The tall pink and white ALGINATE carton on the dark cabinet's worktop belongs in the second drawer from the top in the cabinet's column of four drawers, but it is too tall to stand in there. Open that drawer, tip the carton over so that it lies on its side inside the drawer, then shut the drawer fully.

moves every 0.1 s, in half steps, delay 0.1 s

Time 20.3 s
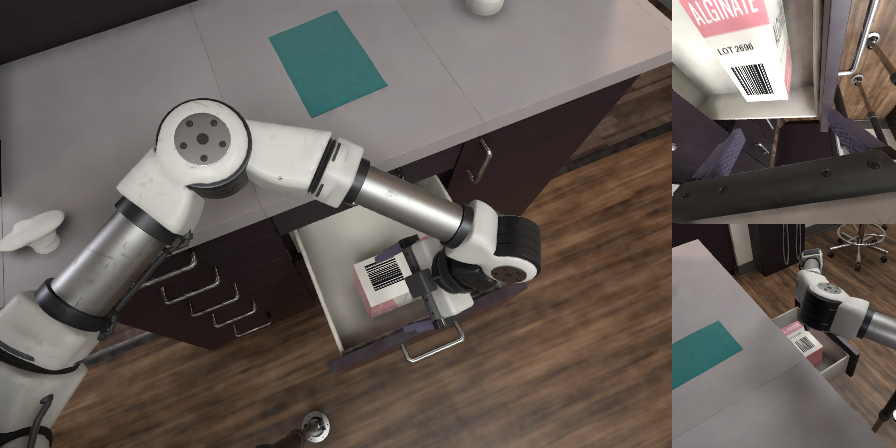C566 R514661290447585500536522409110e462583308

R475476412533500515500
R479478417532500514500
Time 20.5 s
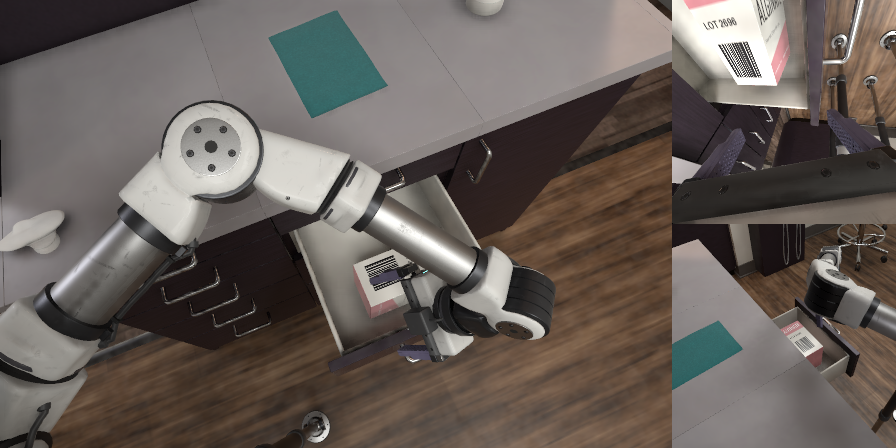C566 R510658278441580513535539415110e467580303

R483482436524500509500
R488488457516500508500e529486462
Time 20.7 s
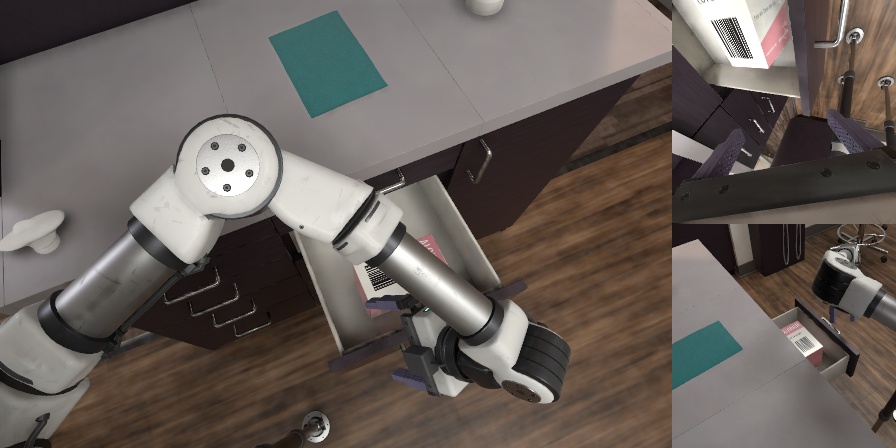C566 R508656268437575523532551420110e472578297

R493494478508500504500e515486477
Re506494491
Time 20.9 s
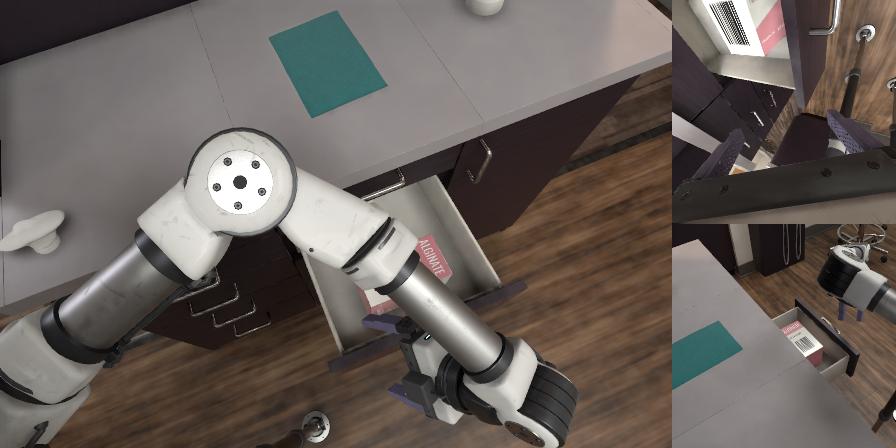C566 R507655264436572527531556423110e476576293

hold
hold
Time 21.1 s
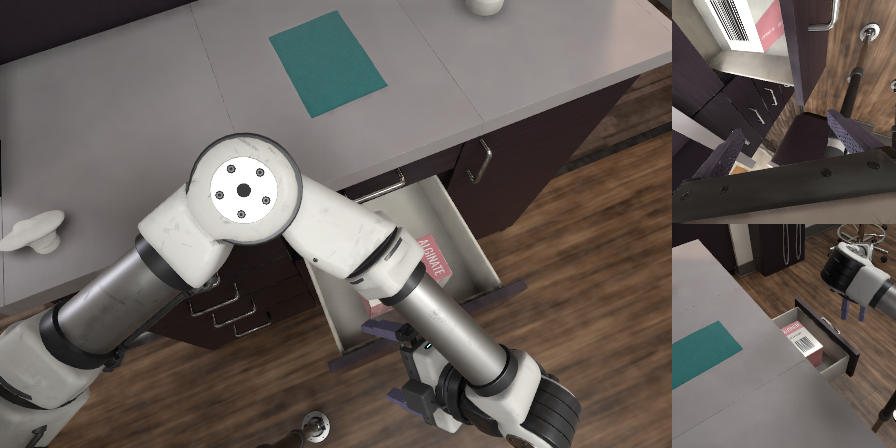C566 R506654262435571529530558425110e476575292

R500516497501500502460
R504538495507500502460
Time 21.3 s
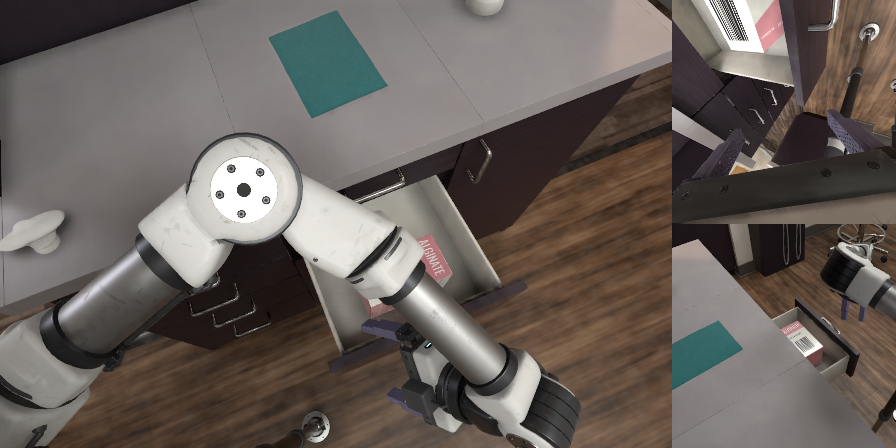C566 R506654262435571528530558425110e476576292

R506566491514500505460
R509586489518500507500
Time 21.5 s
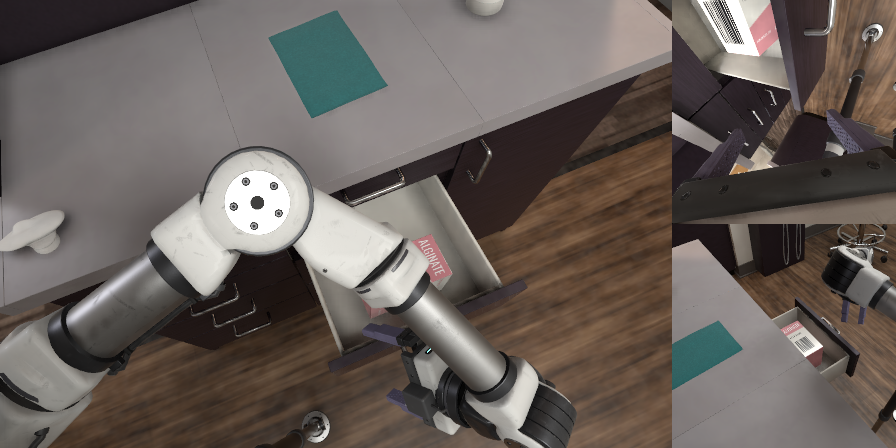C566 R507658262434569530530560426109e478578291

R508598487520500507460
R505598494520502507460
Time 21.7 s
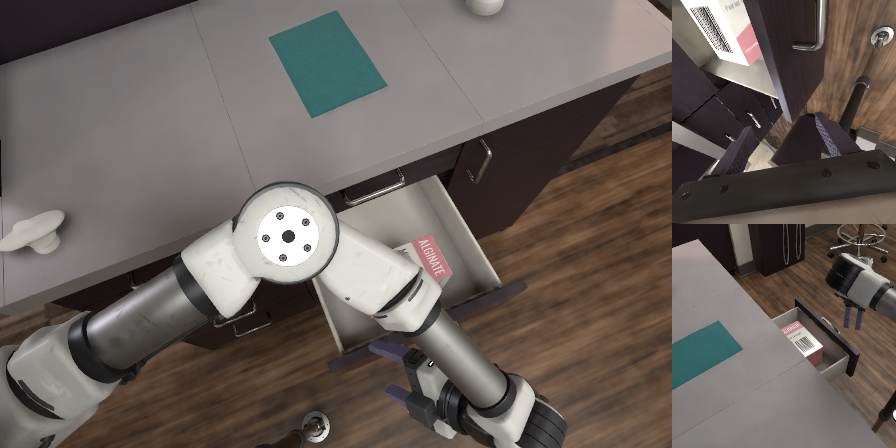C566 R508670260432564535528567431073e483585286

R495576516514502505460
R484548542507502500460
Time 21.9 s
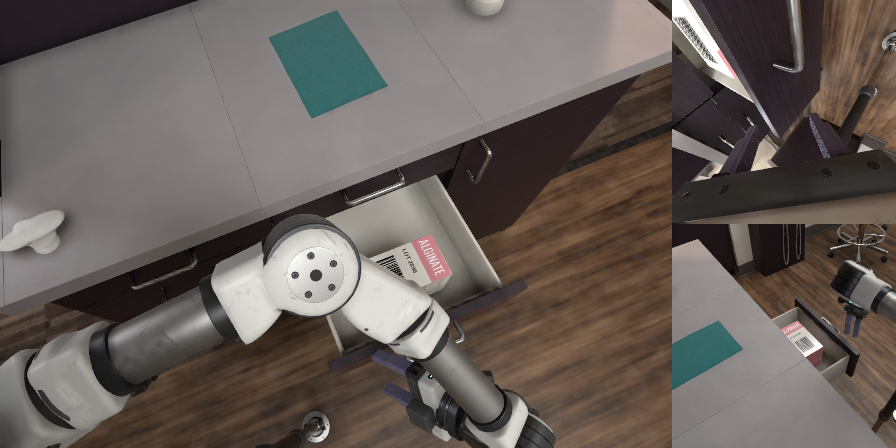C566 R508680260430559540525573436059e487594280

R475526568504504495460
R465528588500510490460
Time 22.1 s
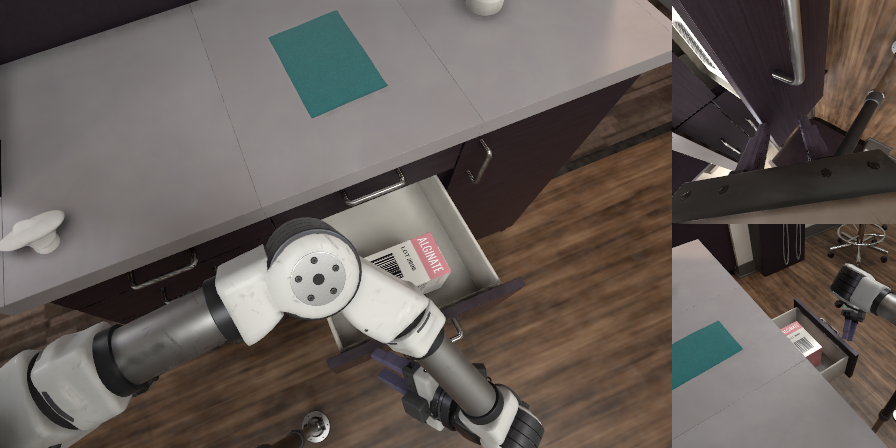C566 R506681265430557543524576439034e487596281

R458536605498514487500e454468569
R502504503498500501500
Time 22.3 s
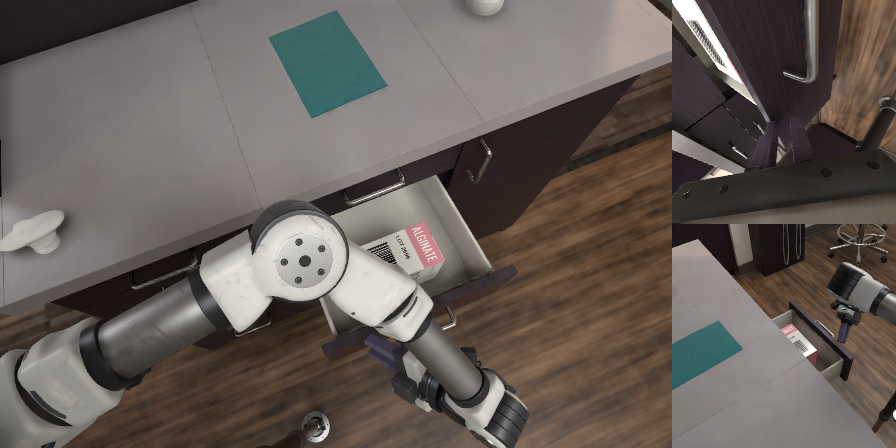C566 R503680273432556548523578441015e484593285

R513506478497496502504
hold
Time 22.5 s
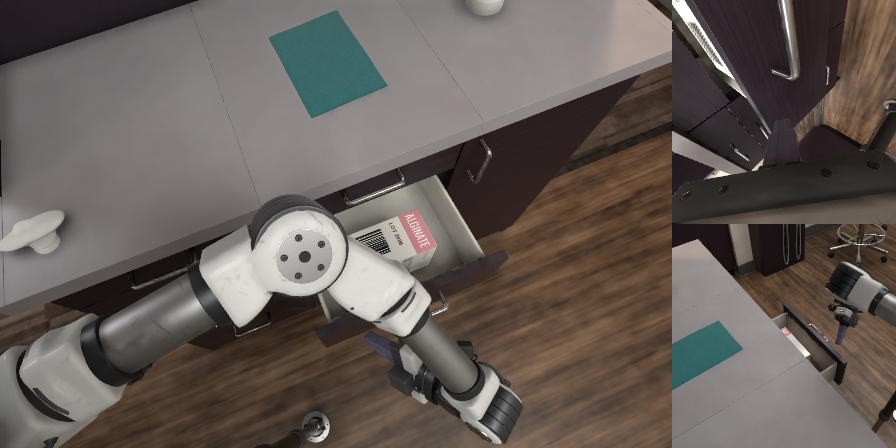C566 R504680272431554547522579442000e484592285

hold
R499498498
